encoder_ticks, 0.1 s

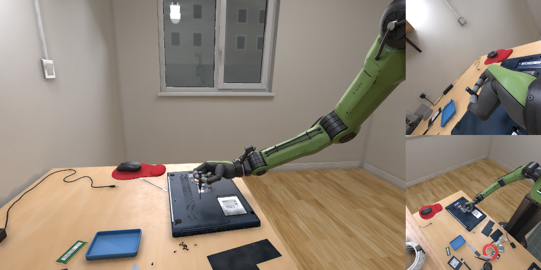R joints -15 38 75 19 118, 482 -397 841, 74 62 -25, 65 -76 0, 1, tips 18 35 106, 19 56 107, 7 45 63, -10 43 55. Torso joints 747. Camera 543 244 1181, -11 -96 -27, -99 12 1
1883,2478,2897,2264,3394,1,18,35,106,19,56,107,7,45,63,-10,43,55,747

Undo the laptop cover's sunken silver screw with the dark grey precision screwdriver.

1862,2499,2911,2249,3395,0,18,41,104,19,50,104,7,45,63,-10,43,55,747
